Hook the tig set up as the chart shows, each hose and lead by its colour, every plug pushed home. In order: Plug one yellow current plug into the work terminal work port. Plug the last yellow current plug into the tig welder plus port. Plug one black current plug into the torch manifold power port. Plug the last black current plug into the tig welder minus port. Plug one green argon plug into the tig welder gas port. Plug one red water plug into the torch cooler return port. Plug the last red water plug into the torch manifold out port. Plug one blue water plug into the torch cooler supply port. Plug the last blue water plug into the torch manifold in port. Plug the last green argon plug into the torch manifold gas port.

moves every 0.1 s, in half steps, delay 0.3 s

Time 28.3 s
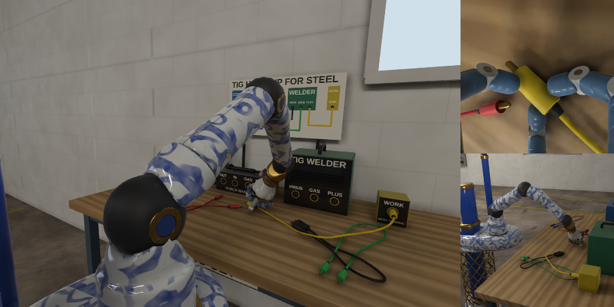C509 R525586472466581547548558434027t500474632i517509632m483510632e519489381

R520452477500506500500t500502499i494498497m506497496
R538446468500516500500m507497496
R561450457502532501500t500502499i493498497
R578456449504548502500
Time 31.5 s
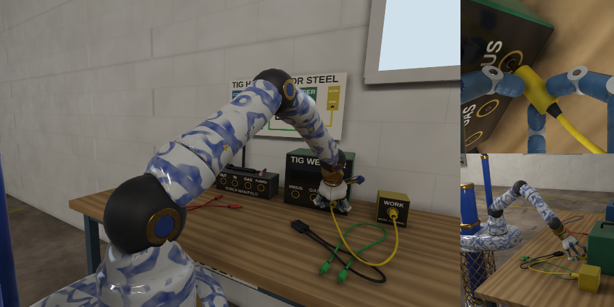C509 R597575454532576557462565434023t500479631i516508631m484509632e523486374

hold
R501502507506502496500t500505497i486496492m513495492
R504506511512502493500t500511494i480492485m520491485
R504508511519502489500t500513492i477490482m523489481
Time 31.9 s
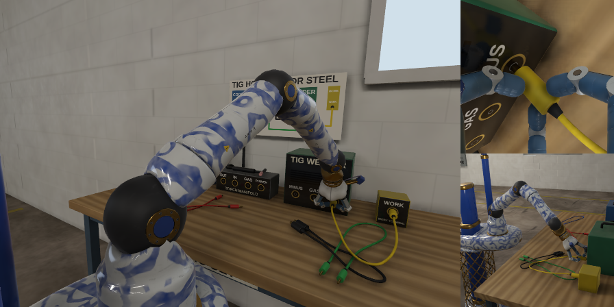C509 R598575455533575557462566435023t500479631i516509631m484509632e523487374

R500508509521500488500t500510495
R500504509521498488500t500507498
R505496513521498488500t500504501i477490482
R510490516517500493500i476490481m523490481
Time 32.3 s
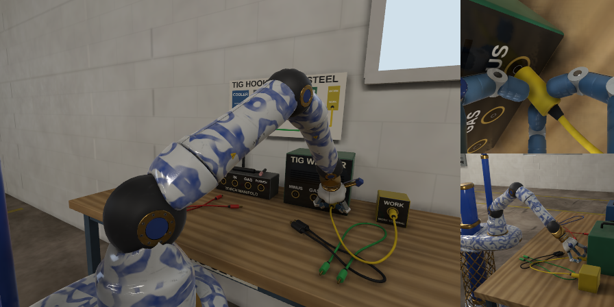C509 R598576456538567563465574442019t500484626i516509631m484509631e530488368

R510492520
R510498520i477491482
R505500516503498499500t500505497i479488483m521488483
hold
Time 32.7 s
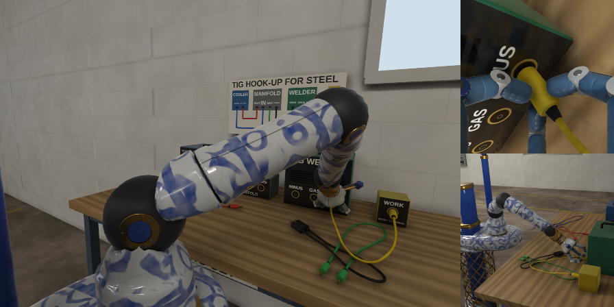C509 R599575457542557570470582452017t500486626i516509631m485509631e546499348

hold
Rt500505498i479489484m520489484
R501498507t500502499i489494494m511494494
R498498504t500499500i499500500m501500500
